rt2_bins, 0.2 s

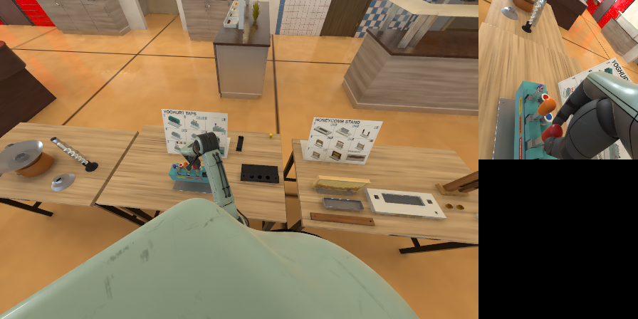R 158 544 234, 0 -1 -100, -25 97 0, 9, tips 20 35 149, 21 73 150, 8 54 76, -14 52 67. Base. Head 53 55. Camera 73 58 902, 34 46 -82, 80 -60 0

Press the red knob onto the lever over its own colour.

0 128 128 127 128 128 128 255 127 117 131 126 139 131 128 128 128 128 128 128 128 128 128 128 128
